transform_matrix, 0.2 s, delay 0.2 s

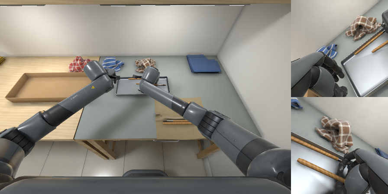R 670 -39 6, 0 0 -100, 96 -27 0, 8, tips 17 29 107, 25 64 109, 6 44 75, -13 40 66. L 612 192 80, 0 0 -100, -100 0 0, 20, tips 17 -29 123, 25 -65 125, 6 -65 124, -13 -40 66. Base. Head 0 54. Camera 123 0 629, 58 0 -81, 0 -100 0
right matrix: 0.269 0.963 -0.001 0.670 0.963 -0.269 0.002 -0.039 0.002 -0.002 -1.000 0.006; gripper: 0.008; thumb: 0.017 0.029 0.107; index: 0.025 0.064 0.109; middle: 0.006 0.044 0.075; ring: -0.013 0.040 0.066
left matrix: -0.001 -1.000 -0.002 0.612 -1.000 0.001 0.000 0.192 0.000 0.002 -1.000 0.080; gripper: 0.020; thumb: 0.017 -0.029 0.123; index: 0.025 -0.065 0.125; middle: 0.006 -0.065 0.124; ring: -0.013 -0.040 0.066
base: 0.000 0.000 0.000
head: 0.000 0.949

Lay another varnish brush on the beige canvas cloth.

right matrix: 0.270 0.963 -0.001 0.670 0.963 -0.270 0.002 -0.040 0.002 -0.001 -1.000 0.002; gripper: 0.006; thumb: 0.017 0.031 0.107; index: 0.025 0.062 0.109; middle: 0.006 0.043 0.074
left thumb: 0.017 -0.028 0.123
